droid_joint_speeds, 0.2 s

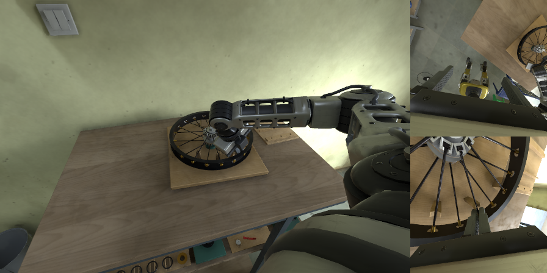R joints 56 71 -72 111 52 -98 37, 382 -431 79, 1 -48 -88, 5 -88 48, 4. L joints 135 11 -91 63 -52 115 -120, 401 48 510, 0 0 -100, 0 -100 0, 110. Torso joints 483. Base. Head -39 39. Camera 106 -54 507, 60 -49 -63, -63 -77 0

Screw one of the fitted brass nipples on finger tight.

[-0.12, 0.49, 0.43, -0.71, 1.84, 0.99, -1.56, 1.00, 0.00, -0.01, 0.00, -0.02, 0.00, 0.00, 0.00, 0.00, -0.001, 0.000, 0.000, 0.00, 0.00, 0.00]
